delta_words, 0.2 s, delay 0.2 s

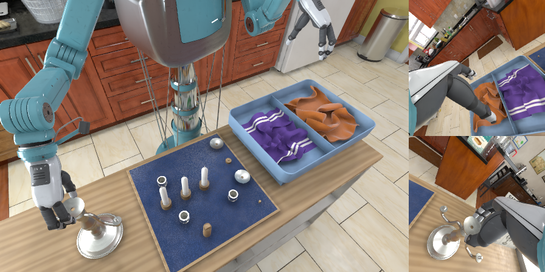R -300 503 217, 0 100 0, 19 -1 -98, 47, tips 15 16 124, 24 79 126, 6 78 125. L 317 341 659, 0 100 0, -70 0 72, 96, tips 15 12 123, 21 -106 124, 4 -106 125. Base. Camera 713, 1 75 66, 100 -2 0

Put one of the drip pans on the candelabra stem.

R down 9 away 2 tipnear 1 tipright 3 close 15t500505499i500497500m500498499 B500500500
